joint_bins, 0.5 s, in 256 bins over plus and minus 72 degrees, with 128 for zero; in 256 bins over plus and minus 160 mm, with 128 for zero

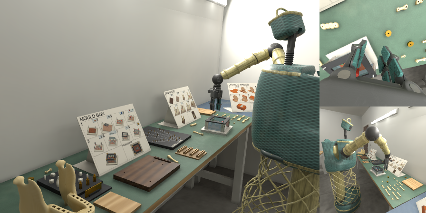R joints 138 50 27 116 -71 -59 71, 648 -341 998, 0 0 -100, -45 -89 0, 42. Torso joints 685. Base. Camera -396 1608 1487, 62 -75 -22, -76 -65 4

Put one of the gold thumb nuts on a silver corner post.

125 137 128 121 124 125 78 95 127 128 128 128
